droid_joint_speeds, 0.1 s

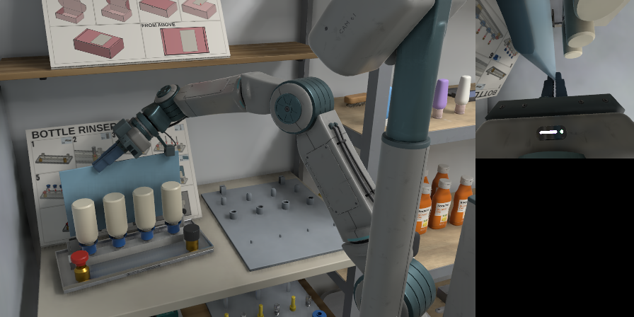R joints -24 31 8 75 55 60 91, 545 461 228, -8 83 -56, -100 -10 -1, 4. Torso joints 329. Base. Camera -457 497 633, 87 -33 -38, -35 -94 0

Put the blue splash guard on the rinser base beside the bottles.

[-0.05, 0.03, -0.02, -0.04, -0.09, 0.01, 0.09, 1.00, 0.000, 0.000, 0.000, 0.00]
